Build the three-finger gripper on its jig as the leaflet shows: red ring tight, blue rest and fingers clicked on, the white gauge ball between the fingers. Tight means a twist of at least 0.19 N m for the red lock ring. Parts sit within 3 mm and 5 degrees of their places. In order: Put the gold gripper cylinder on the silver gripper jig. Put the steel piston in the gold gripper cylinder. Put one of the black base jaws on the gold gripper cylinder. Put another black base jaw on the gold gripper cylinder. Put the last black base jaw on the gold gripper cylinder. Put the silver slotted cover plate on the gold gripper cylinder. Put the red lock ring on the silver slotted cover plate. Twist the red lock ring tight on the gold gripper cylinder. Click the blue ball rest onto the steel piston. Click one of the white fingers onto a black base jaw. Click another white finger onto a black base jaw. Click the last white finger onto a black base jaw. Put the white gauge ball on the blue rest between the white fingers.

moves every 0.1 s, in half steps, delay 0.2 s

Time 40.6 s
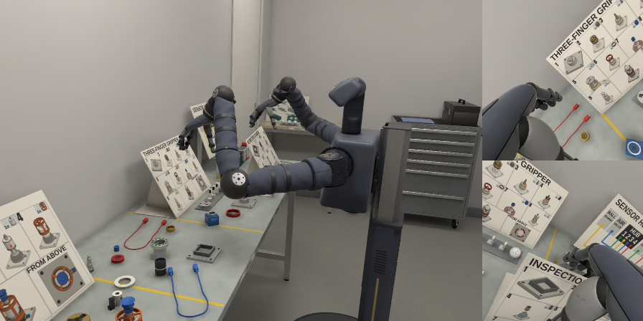C515 R527575688500600500409500542096t515488623i521606624m504606625r487607622l472604602e589575729 L463578587500600500590500457096t515512623i521394624m504394625r487393622l472396602e498591526

hold
R500496500 L500496500
R500488500e500488500 L500488500e500488500
R500476500e500476500 L500476500e500476500
R502464500e500464500 L502464500e500466500
R502456500e500458500 L502456500e500458502
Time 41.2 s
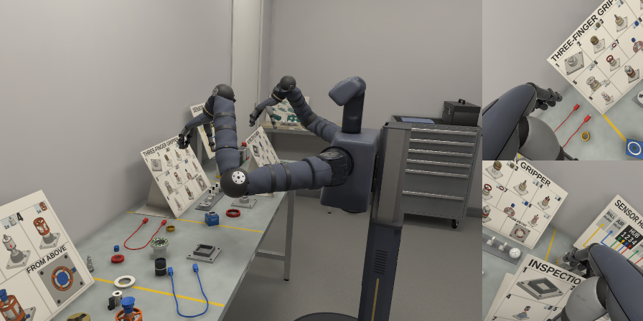C515 R527573688500600500409500542096t515488623i521606624m504606625r487607622l472604602e589573729 L463577587500600500590500457096t515512623i521394624m504394625r487393622l472396602e498590527

R500446500e498450499 L500446500e499450502
R500446500e498450499 L500446500e499448502
R500452500e500454500 L500452500e500452500
R500458500e502456500 L500458500e500458500
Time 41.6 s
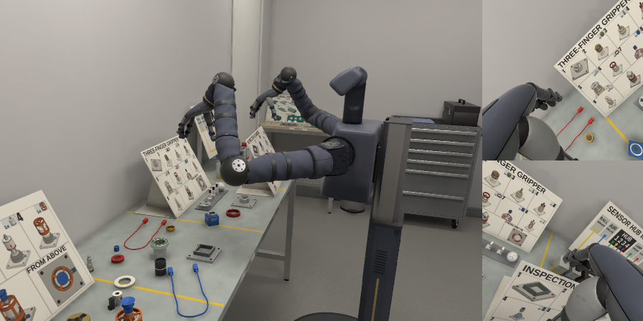C515 R527561688500600500409500542096t515488623i521606624m504606625r487607622l472604602e588562728 L463565587500600500591500457096t515512623i521394624m504394625r487393622l472396602e497578527

R500462500e500462500 L500462500e500462500
R502460500e500462500 L500460500e500460500
R500462500e500462500 L500460500e500462500
R500464500e500464500 L502464500e500464500
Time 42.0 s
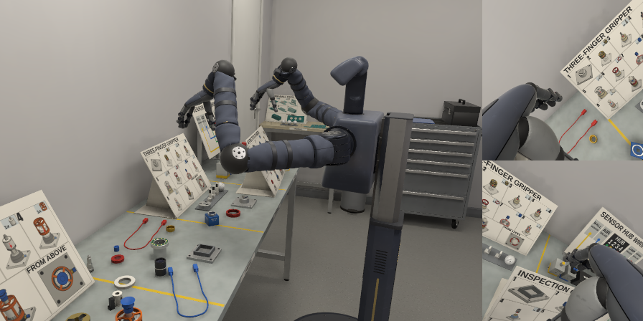C515 R527552688500600500409500542096t515488623i521606624m504606625r487607622l472604602e588553728 L463556587500600500590500457096t515512623i521394624m504394625r487393622l472396602e497569527

R500466500e500464500 L502466500e500466500
R500462500e500462500 L500462500e500462500
R500462500e500462500 L500460500e500460500
R502462500e500462500 L500462500e500462500
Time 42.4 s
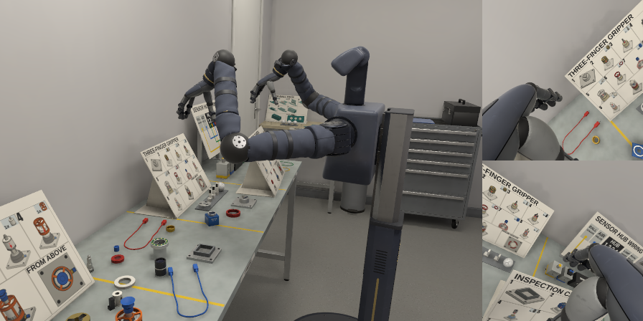C515 R527545688500600500409500542096t515488623i521606624m504606625r487607622l472604602e588547728 L463549587500600500591500457096t515512623i521394624m504394625r487393622l472396602e497563527

R502462500e500462500 L500462500e500462500
R500462500e500462500 L500462500e500462500
R500464500e500462500 L500462500e500462500
R500464500e500462502 L500466500e501464498
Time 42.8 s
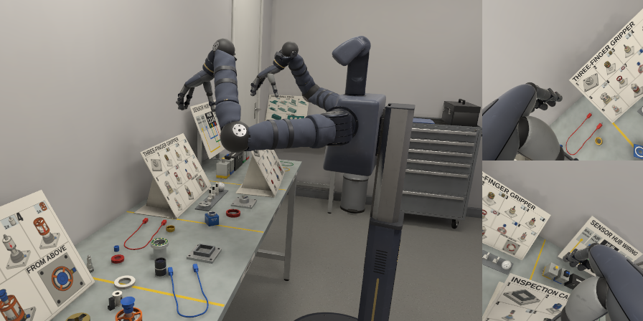C515 R527536688500600500409500542096t515488623i521606624m504606625r487607622l472604602e588536728 L463539587500600500590500457096t515512623i521394624m504394625r487393622l472396602e497553527

R500472500e503466503 L502472500e502468493
R500484500 L502482500e502478493
L500494500e500492500
hold
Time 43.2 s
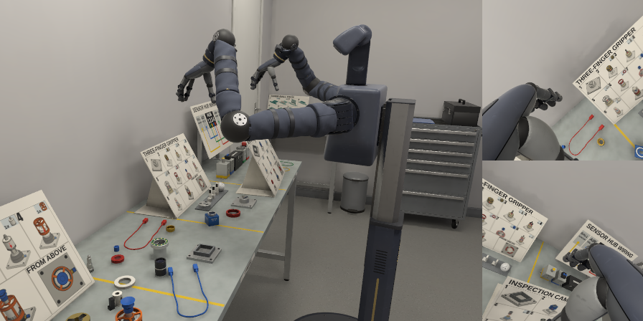C515 R527530688500600500409500542096t515488623i521606624m504606625r487607622l472604602e589530729 L463534587500600500590500457096t515512623i521394624m504394625r487393622l472396602e498547527

hold
R500498500
hold
B500500502
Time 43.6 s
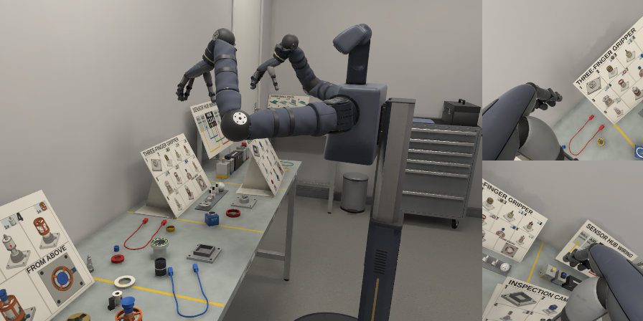C515 R527530688500600500409500542096t515488623i521606624m504606625r487607622l472604602e589530729 L463534587500600500591500457096t515512623i521394624m504394625r487393622l472396602e498546526

B500500509
B500500521
L499500496 B500500534
R497498495 B500500545
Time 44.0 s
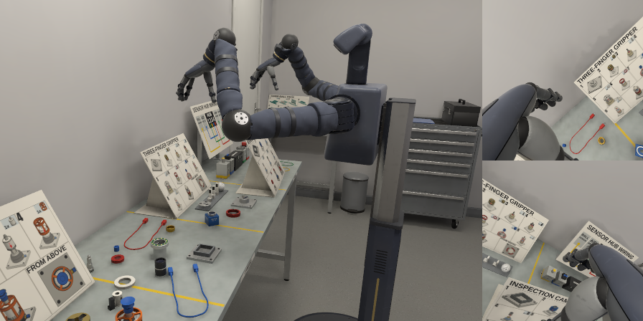C515 R525530686500600500408500540096t515488623i521606624m504606625r487607622l472604602e585530728 L464533583500600500592500460096t515512623i521394624m504394625r487393622l472396602e500546523

B500500555
L501500496 B500500564
R501500498 B500500570
B500500574
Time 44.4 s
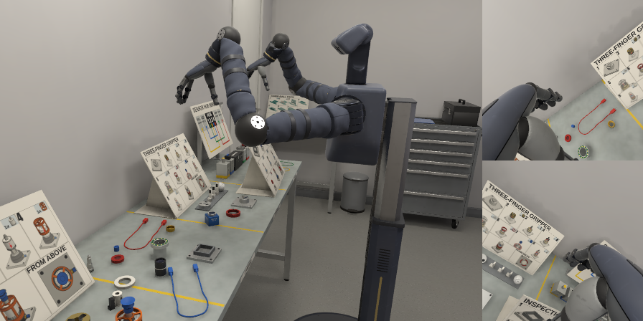C515 R513530672500600500404500527096t515488623i521606624m504606625r487607622l472604602e571530724 L467533562500600500596500473096t515512623i521394624m504394625r487393622l472396602e508546511

L501498498 B500500576
B500500577
B500500576
B500500572
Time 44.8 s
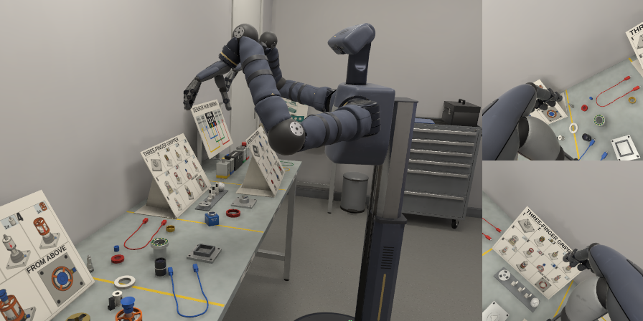C515 R497530644500600500400500502096t515488623i521606624m504606625r487607622l472604602e537530706 L480533526500600500600500498096t515512623i521394624m504394625r487393622l472396602e536546484

B500500566
L501500504 B500500558
B500500549
B500500538
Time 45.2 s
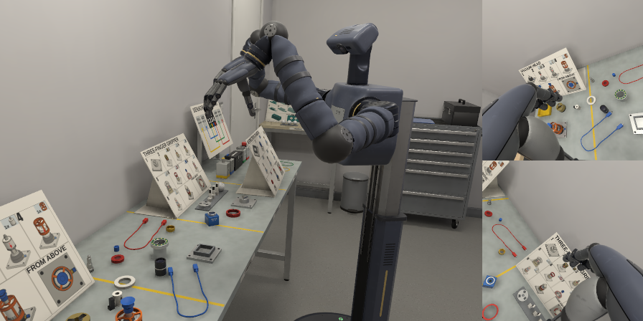C515 R491530622500600500401500484096t515488623i521606624m504606625r487607622l472604602e521530692 L496533502500600500599500516096t515512623i521394624m504394625r487393622l472396602e555546473

B500500526
R499500504 L499498504 B500500514
R500500506 L497498505 B502500501
B507500487
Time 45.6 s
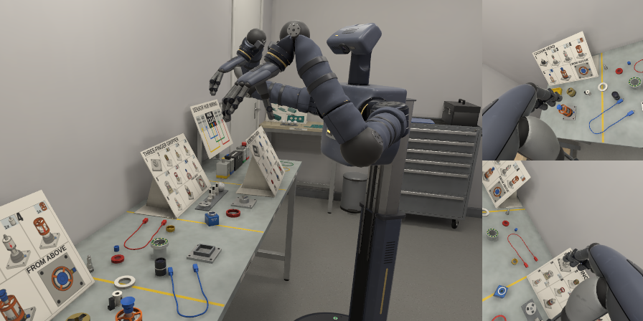C515 R489530608500600500404500474096t515488623i521606624m504606625r487607622l472604602e509530679 L506533490500600500597500526096t515512623i521394624m504394625r487393622l472396602e571546467

B514500472
L493502504 B522499458
R490502502 B528499445
R491502504 L489502505 B533498437
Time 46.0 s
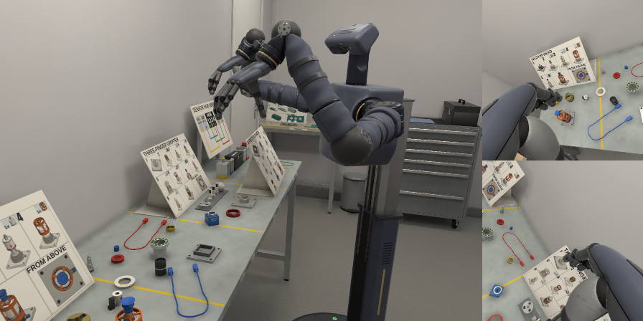C515 R487529614500600500402500479096t515488623i521606624m504606625r487607622l472604602e510530683 L497533495499600500598501521096t515512623i521394624m504394625r487393622l472396602e563546468

R497502505 B537498431
R501500506 B539497427
B539497426
L501500504 B538497429
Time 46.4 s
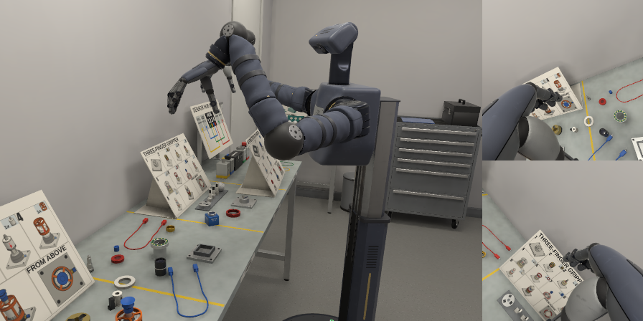C515 R477530637500600500400500498096t515488623i521606624m504606625r487607622l472604602e514530699 L464533518500600500600500502096t515512623i521394624m504394625r487393622l472396602e527546477

B535498436
L502500500 B531498443
B525499453
R505498497 B518499465
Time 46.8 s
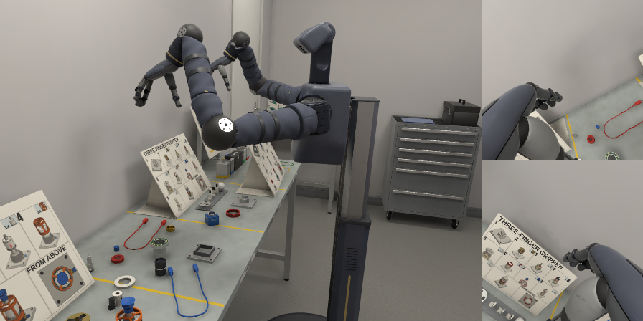C515 R472530665500600500402500521096t515488623i521606624m504606625r487607622l472604602e524530718 L433534553500600500598500479096t515512623i521394624m504394625r487393622l472396602e480546501

L507496494 B511499479
hold
R504496493 L506498492
hold
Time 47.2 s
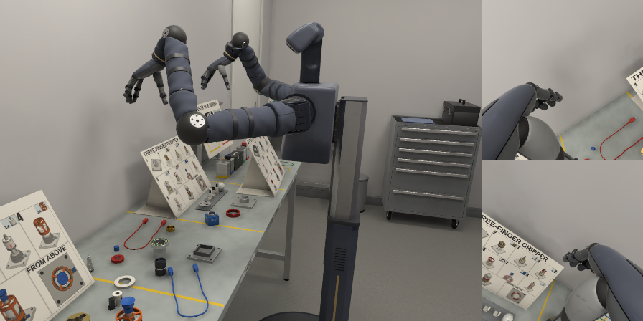C515 R473530674500600500404500528096t515488623i521606624m504606625r487607622l472604602e528530723 L425533565500600500596500472096t515512623i521394624m504394625r487393622l472396602e468546510

hold
hold
hold
hold
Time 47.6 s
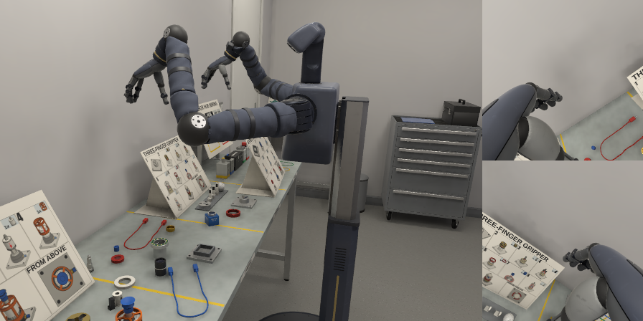C515 R473529673500600500404500528096t515488623i521606624m504606625r487607622l472604602e527530723 L426533563500600500596500472096t515512623i521394624m504394625r487393622l472396602e469546509

hold
hold
R500500498
R500500500 B500500500
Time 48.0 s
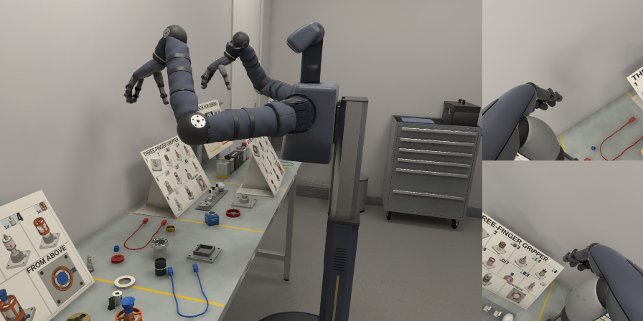C515 R473529673500600500404500528096t515488623i521606624m504606625r487607622l472604602e527530723 L426533564500600500596500472096t515512623i521394624m504394625r487393622l472396602e469546509

Lr500504501
Li501500500m501500500r500524499l501512505
Li502500500m502500500r501558481l505543504
Lr502560455l507563481
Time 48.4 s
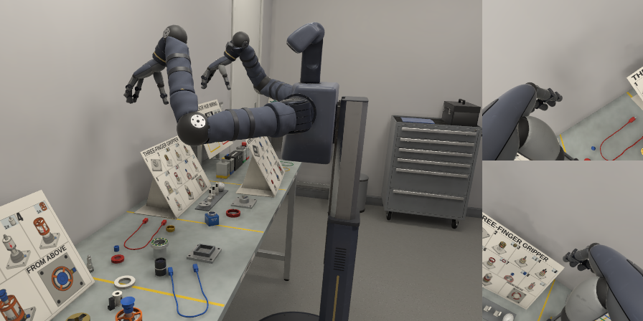C515 R473530673500600500404500528096t515488623i521606624m504606625r487607622l472604602e527530723 L425534564500600500596500472096t515512623i521394624m504394625r487396622l472396602e469546509

Li502500500r502539451l505551456
Lr502512467l503523457
hold
Ll500499491
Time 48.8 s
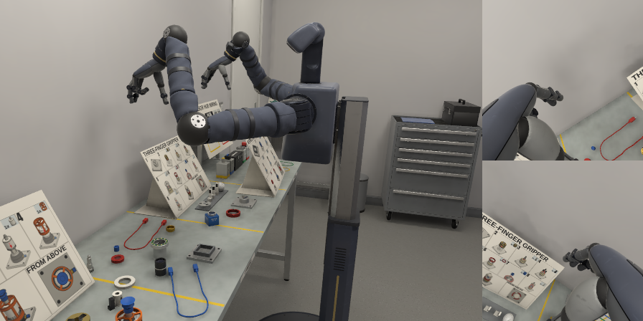C515 R473529673500600500404500528096t515488623i521606624m504606625r487607622l472604602e527529723 L426533564500600500596500472096t515512623i523395624m506394625r489460577l478462576e469546509

L500506494t500495501i500508501m500506500r500499495l500499496
R500500500 L496522476500496500500t500488501m500512500e522500464
L491540455500490500500t500492501i500507501m500512500e542494431
L485556434500484500500t500494500i500505500m500505500e559494415
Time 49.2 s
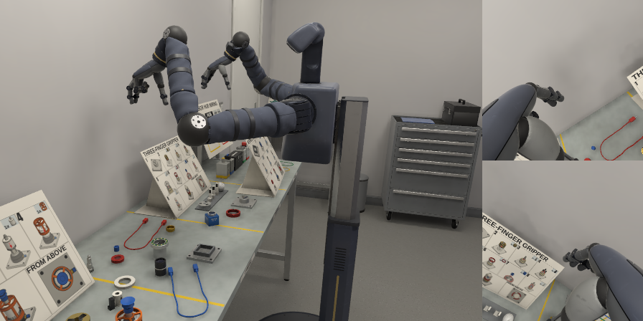C515 R473529674500600500404500528096t515488623i521606624m504606625r487607622l472604602e527529723 L425536562500600500596500473091t515507624i524401625m506400625r490460567l478461560e470547506

L477568417500478500500t500497500i500502500e564506420
L470574413502472500500t500491501i500505500m500503500r500500498l500500499e560514435
L463578412502470500500t500499500i500499500m501500500r500500499l501500500
L458576414500468500500i500501500m500501500
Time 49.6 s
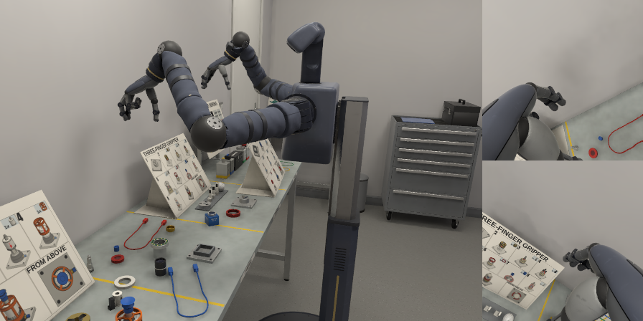C515 R473529673500600500404500528096t515488623i521606624m504606625r487607622l472604602e527530723 L421547548500600500599500486080t515501624i524405626m506405625r490460566l478461560e480546493

L456576414498466500500r500500501
L456578414499464502500t500501500
L458578414500464502500
L459576411500464500500
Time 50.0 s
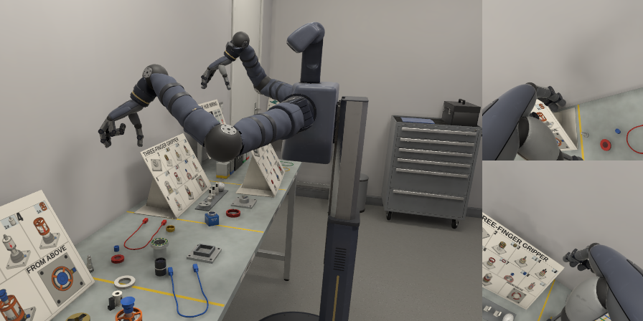C515 R473530673500600500404500528096t515488623i521606624m504606625r487607622l472604602e527529723 L412564529501600500599499510078t515500624i524407626m506406625r490460566l479461560e490550484

L461578413498464500500
L465578412498464500500
L469578409499466502500
L475576407499470502500
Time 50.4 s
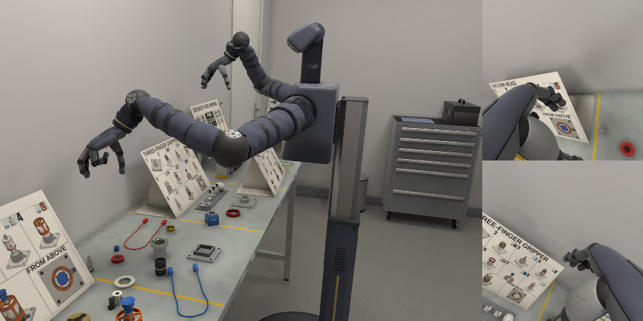C515 R473530673500600500404500528096t515488623i521606624m504606625r487607622l472604602e527529723 L402583508501600500592499540078t515500625i524407626m506406625r490460566l479461560e494554481

L482576405500472500500
L490576402500472500500
L497574400499474502500
L506570400499476502500
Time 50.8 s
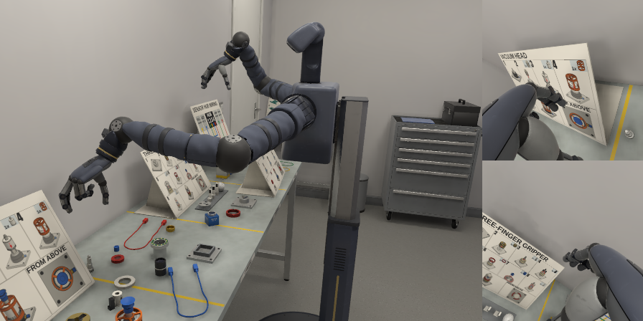C515 R473529673500600500404500528096t515488623i521606624m504606625r487607622l472604602e527529723 L398598490501600501582499557078t515500625i524407626m506406625r490460566l479461560e495556481

L512568400500478500500
L518566399500482500500
L524566399498484500500
L530564400498486500500
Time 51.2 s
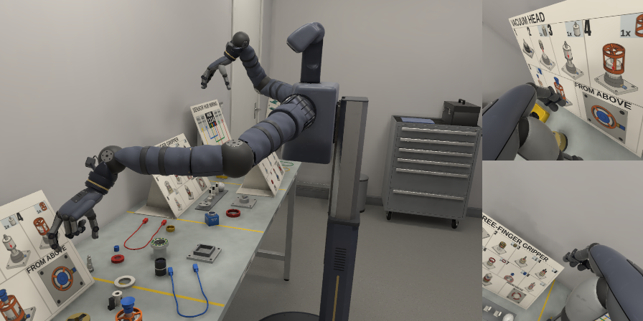C515 R473529673500600500404500528096t515488623i521606624m504606625r487607622l472604602e527529723 L399614467500600501571499570078t515500625i524407626m506406625r490460566l479461560e497559480

L533562409500488500500
L530556424500490500500
L525552442499492502500
L515546463499494502500
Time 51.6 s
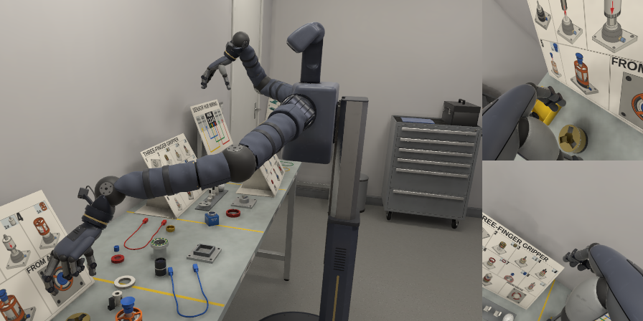C515 R473529673500600500404500528096t515488623i521606624m504606625r487607622l472604602e527529723 L405627447501600501564499577078t515500625i524407626m506406625r490460566l479461560e499562480

L509538479498496500500
L504520493
hold
hold
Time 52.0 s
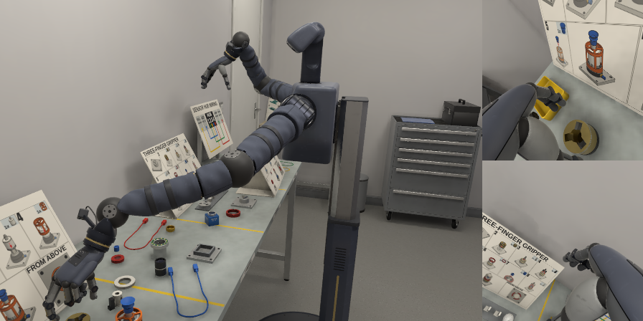C515 R473529673500600500404500528096t515488623i521606624m504606625r487607622l472604602e527529723 L408637439500600500561500579078t515500625i524407626m506406625r490460566l479461560e498566482

hold
hold
L504520499
L506540500
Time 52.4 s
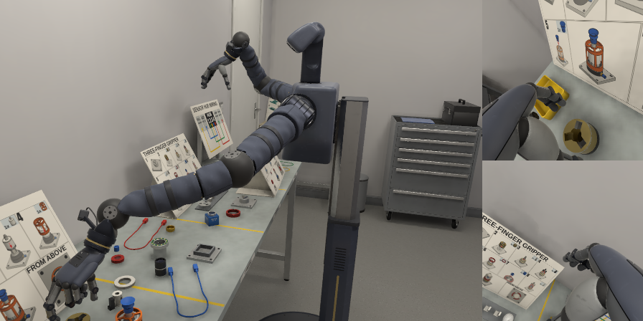C515 R473529673500600500404500528096t515488623i521606624m504606625r487607622l472604602e527529723 L408637439500600500561500579078t515500625i524407626m506406625r490460566l479461560e498567482

L505544503
L502536500
L500528500
L499522502
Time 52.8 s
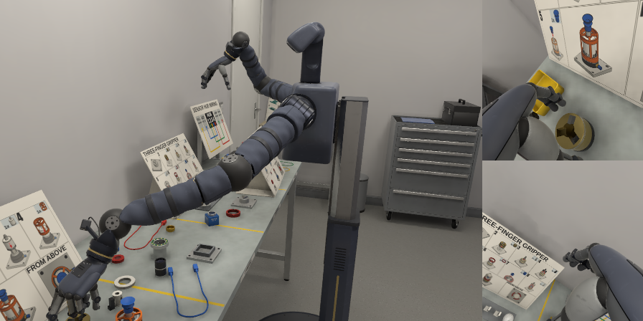C515 R473529673500600500404500528096t515488623i521606624m504606625r487607622l472604602e527529723 L409644439500600500561500579078t515500625i524407626m506406625r490460566l479461560e497570484

L500512502
hold
hold
hold
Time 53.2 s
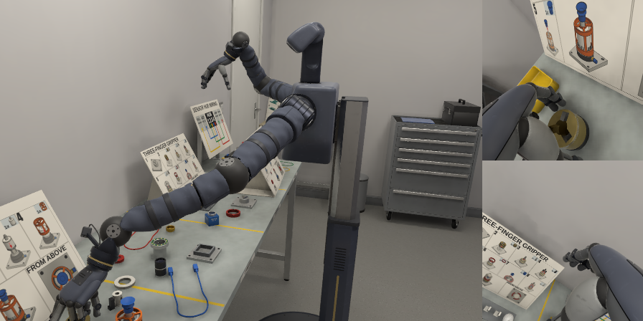C515 R473530673500600500404500528096t515488623i521606624m504606625r487607622l472604602e527529723 L409648439500600500561500579078t515500625i524407626m506406625r490460566l479461560e495572487

Lt500492500i500508500m500508500
L500500500t500489500i500511500m500512500
Lt500489500i500511500m500512500
L500500500t500490500i500511500m500511500
Lt500497500i500505500m500505500
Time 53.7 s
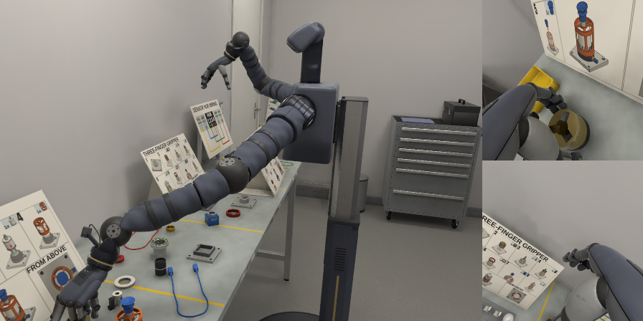C515 R473530673500600500404500528096t515488623i521606624m504606625r487607622l472604602e527529723 L409648439500600500561500579061t515492625i524415626m506415625r490460566l479461560e495572487

Lt500498500i500505500m500501500
Lt500498500i500502500m500502500
Lt500489499i499505499m500506499r500500497l500500498
Lt501481497i499509499m500510498
Lt501479496i499510498m500510497r500500497l500500497
L500496500t502479496i499512498m500512497r500500497l501500497
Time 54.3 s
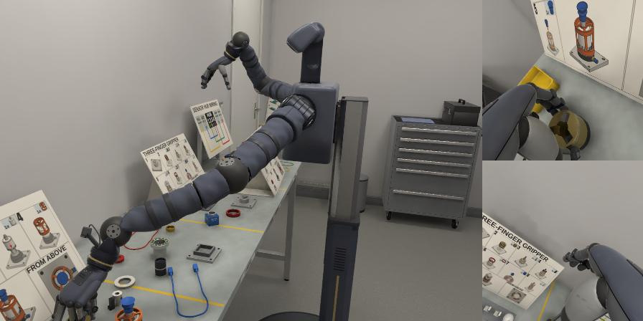C515 R473530673500600500404500528096t515488623i521606624m504606625r487607622l472604602e527529723 L409648439500600500561500579048t515485625i524422626m506422626r490460565l479461559e495572487

L500492500t501482496m500511497r500500497
L500484500t501484498i499510499m500510498r500500497l501500498
L502474500t500485498i499509499m500509498r500500497l500500498
L502468500t500486498i499508499m500508498l500500498
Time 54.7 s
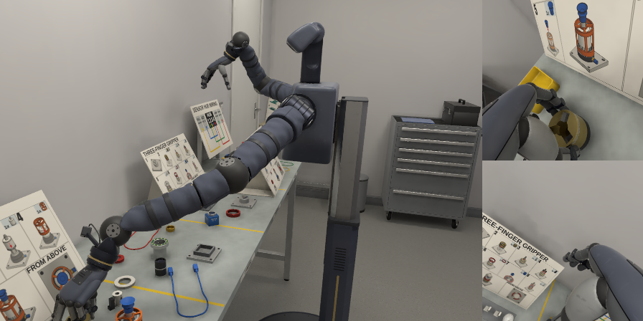C515 R473530673500600500404500528096t515488623i521606624m504606625r487607622l472604602e527529723 L409648439500600500561500579046t515485624i524423625m506423625r490460561l479460555e495572487

L500464500t501487498i499507499m500507498r500499497l500500498e508476483
L500470500502500500500t501488499i499506499m500506499l500499498
Lt501489499i499505499
L500496502m500505499r499499499l500499499
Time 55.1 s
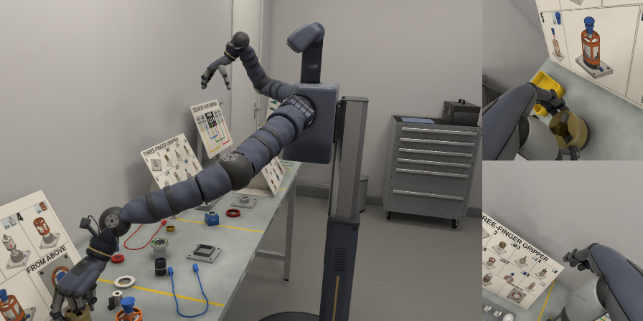C515 R473529673500600500404500528096t515488623i521606624m504606625r487607622l472604602e527529723 L409641439500600500561500579047t515486624i524424626m506423625r490460558l479460553e497569483

Lt500489499r499499499l500499499
hold
L500486508t500488499m501506499r500499499l500499499
L502466522500498500500i499506499
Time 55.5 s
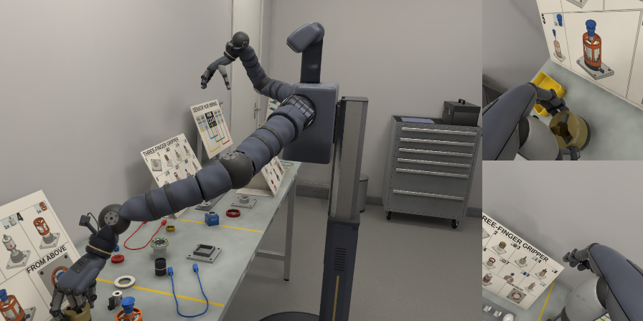C515 R473530673500600500404500528096t515488623i521606624m504606625r487607622l472604602e527529723 L409640439500600501561500579047t515486624i524423625m506423626r490458557l478459551e498567483

L504454548r500499499
L508458579498498500500
L510466603
L513474616
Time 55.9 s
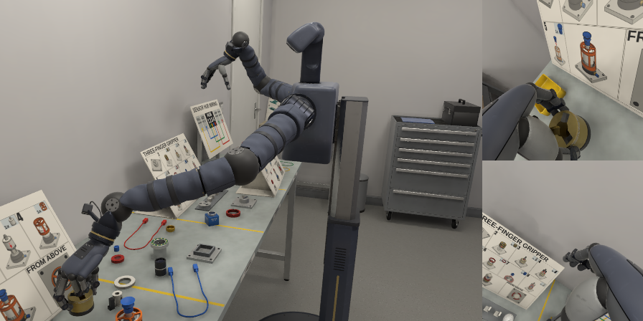C515 R473529673500600500404500528096t515488623i521606624m504606625r487607622l472604602e527529723 L409634447500600500560500580047t515486625i524423625m506423626r490458556l478458551e501564479

L514480622501502498500
L519486623501504498500
L521488623502506500500t501489499
L525488622502508500500i500505500e493502504
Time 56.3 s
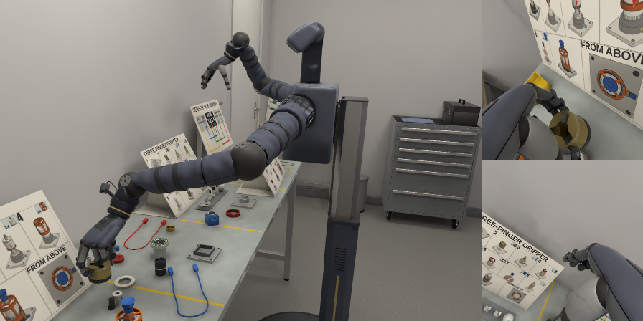C515 R473530673500600500404500528096t515488623i521606624m504606625r487607622l472604602e527529723 L413629471500600499561501580047t515486625i524424625m506423626r490457556l478458551e505559476

L527488623500510498500e489506507
L529488623500512498500
L531490622502514500500
L534490619502516500500t500491499m499505498
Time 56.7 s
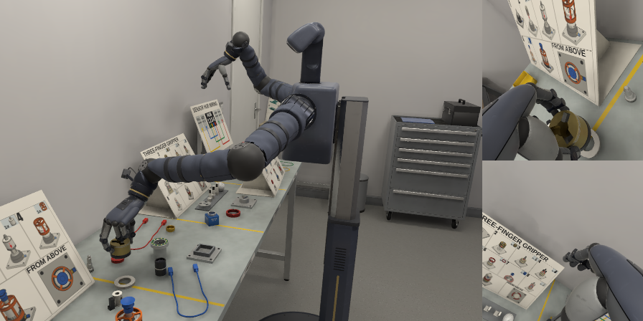C515 R473530673500600500404500528096t515488623i521606624m504606625r487607622l472604602e527529723 L418626497500600499566501576047t516486625i524423626m507423626r490457556l478458551e504560476

L536490619500518498500
L540488616500518498500t500492499i499504499
L542488615500520500500r500500501l500500501
L544490615502522500500t501490499i499505499e471532534
